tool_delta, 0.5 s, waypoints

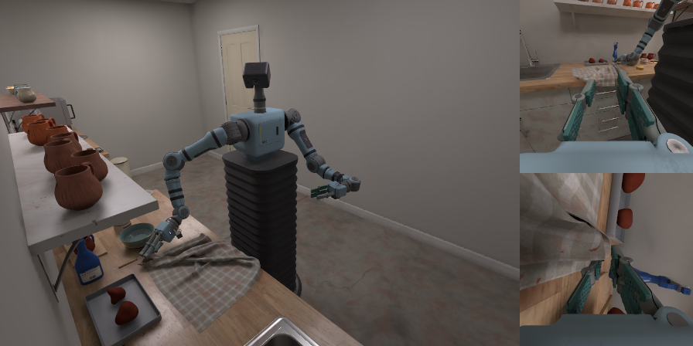R -492 730 916, -43 34 -83, -16 -94 -30, 15. L 250 618 1178, -89 0 -45, -45 0 89, 36. Camera 1678, -2 39 92, 100 4 0

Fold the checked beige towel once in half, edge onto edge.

R474511454481493503500 L500500500
